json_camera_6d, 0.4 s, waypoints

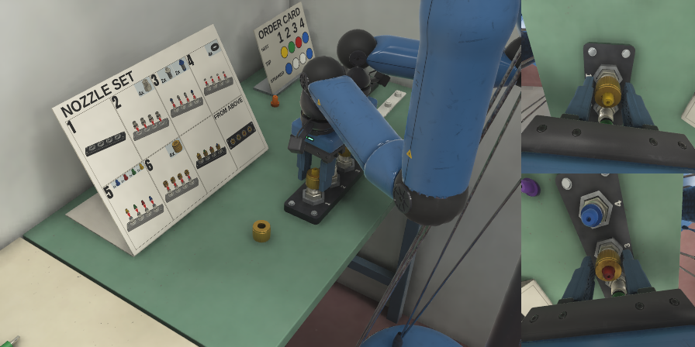R 180 -57 1281, -1 79 62, 77 40 -50, 42. L 106 8 1197, -1 78 62, -74 -42 52, 42. Base. Camera 812, 1 -79 -62
{"right": {"position": [0.180, -0.057, 1.281], "rotation": [0.641, -0.472, 0.605, 0.768, 0.399, -0.501], "gripper": 0.042}, "left": {"position": [0.106, 0.008, 1.197], "rotation": [-0.668, 0.457, -0.587, -0.744, -0.419, 0.521], "gripper": 0.042}, "base": [0.000, 0.000, 0.000]}

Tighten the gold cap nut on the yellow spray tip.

{"right": {"position": [0.180, -0.057, 1.281], "rotation": [-0.196, -0.607, 0.770, 0.981, -0.117, 0.158], "gripper": 0.042}, "left": {"position": [0.106, 0.008, 1.197], "rotation": [0.162, 0.610, -0.776, -0.987, 0.097, -0.130], "gripper": 0.042}, "base": [0.000, 0.000, 0.000]}
